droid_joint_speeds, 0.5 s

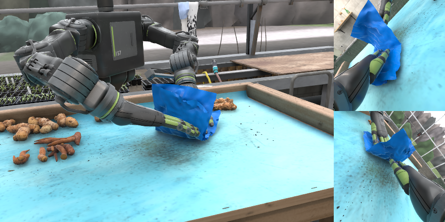R joints 72 62 -63 41 121 -80 -86, 537 -513 909, 15 9 -98, 52 84 16, 28, tips 56 104 74, 27 141 99, 5 154 102, -18 143 100, -40 123 85. L joints 77 -20 -88 50 60 -43 22, 511 -294 871, 11 -12 -99, -55 82 -16, 32, tips 54 -102 77, 26 -143 98, 4 -155 100, -17 -144 99, -39 -123 85. Torso joints 376. Camera 843 -971 1181, -48 82 -31, 87 49 -5

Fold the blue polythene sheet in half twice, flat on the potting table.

[-0.13, 0.12, 0.02, 0.43, 0.01, 0.21, 0.21, 0.70, 0.000, 0.000, 0.000, 0.000, 0.000, 0.000, 0.000, 0.000, 0.000, 0.000, 0.000, 0.000, 0.000, 0.000, 0.000, 0.00, 0.00, 0.00, 0.00, 0.00, 0.00, 0.00, 0.68, 0.000, 0.000, 0.000, 0.000, 0.000, 0.000, 0.000, 0.000, 0.000, 0.000, 0.000, 0.000, 0.000, 0.000, 0.000, 0.000]
